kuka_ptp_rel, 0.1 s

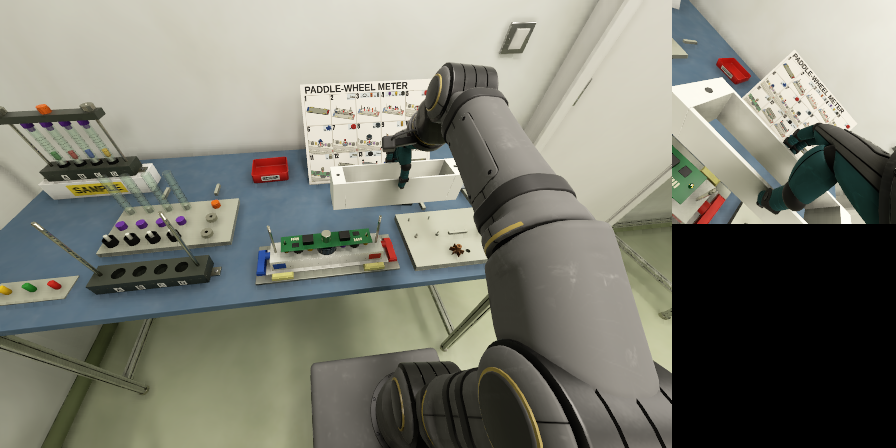R joints 5 -17 -2 99 5 61 -9, 423 -24 227, 0 0 -100, 100 0 0, 53, tips 12 7 104, 20 72 105, 5 72 105. Torso joints 408. Base. Head -7 47. Camera 18 149 530, 68 -8 -73, -12 -99 0

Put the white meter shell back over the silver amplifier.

PTP_REL {A1 -0.48, A2 -0.71, A3 3.24, A4 0.23, A5 -1.37, A6 0.42, A7 4.15}
GRIP(37.5)
